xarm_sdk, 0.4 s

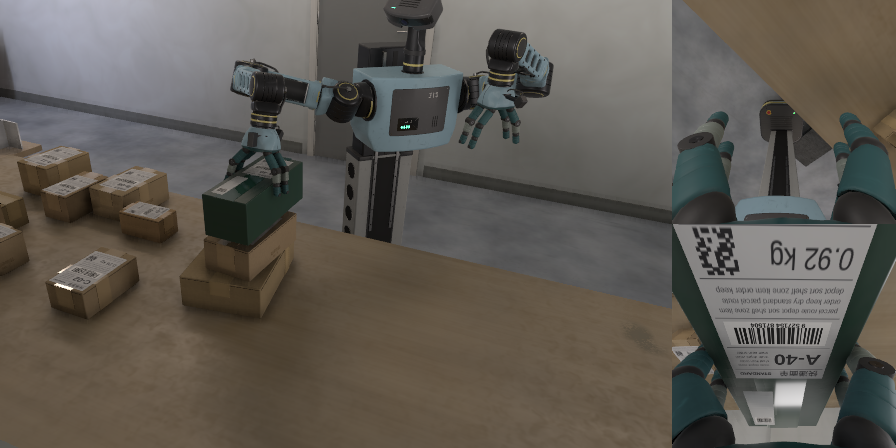R 357 -577 281, 17 -17 -97, 72 69 1, 112, tips 18 -71 126, 19 63 131, -19 62 132, -19 -70 128. L 473 -22 380, 0 0 -100, 0 -100 0, 112, tips 19 66 131, 19 -66 131, -19 -66 131, -19 66 131. Camera 1486 -890 798, -80 37 -47, 39 92 5
right.set_servo_cartesian([356.7, -577.5, 280.5, 179.5, 13.9, 133.8])
right.set_gripper_position(850)
right.move_thumb(18.3, -71.4, 126.2)
right.move_index(18.6, 63.1, 130.7)
right.move_middle(-18.6, 61.7, 131.9)
right.move_ring(-18.6, -70.2, 128.3)
left.set_servo_cartesian([472.9, -21.7, 380.2, -179.9, 0.1, 0.0])
left.set_gripper_position(850)
left.move_thumb(18.6, 66.1, 131.0)
left.move_index(18.6, -66.1, 131.0)
left.move_middle(-18.6, -66.1, 131.0)
left.move_ring(-18.6, 66.2, 131.0)

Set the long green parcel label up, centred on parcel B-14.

right.set_servo_cartesian([342.7, -585.0, 253.3, 180.0, 13.9, 132.4])
right.set_gripper_position(789)
right.move_thumb(18.3, -50.0, 132.6)
right.move_index(18.6, 29.2, 135.7)
right.move_middle(-18.6, 17.8, 134.8)
right.move_ring(-18.6, -26.2, 135.3)
left.set_servo_cartesian([473.2, -21.4, 380.1, -179.9, 0.1, 0.0])
